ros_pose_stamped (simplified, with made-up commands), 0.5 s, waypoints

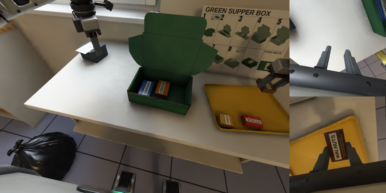R 541 -431 76, 17 -1 -98, -7 -100 0, 40. L 520 273 181, 0 0 -100, -80 -60 0, 34. Base. Camera 115 13 426, 63 11 -77, 17 -99 0
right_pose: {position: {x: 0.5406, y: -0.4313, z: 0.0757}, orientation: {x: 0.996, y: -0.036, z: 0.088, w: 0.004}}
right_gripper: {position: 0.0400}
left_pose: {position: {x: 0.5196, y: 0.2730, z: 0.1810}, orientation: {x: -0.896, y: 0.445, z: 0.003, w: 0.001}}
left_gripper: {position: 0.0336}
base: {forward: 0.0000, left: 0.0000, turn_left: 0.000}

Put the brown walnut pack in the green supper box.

right_pose: {position: {x: 0.4928, y: -0.3022, z: 0.1172}, orientation: {x: 0.999, y: -0.045, z: 0.030, w: 0.001}}
right_gripper: {position: 0.0310}
left_pose: {position: {x: 0.5196, y: 0.2732, z: 0.1809}, orientation: {x: -0.896, y: 0.445, z: 0.002, w: 0.000}}
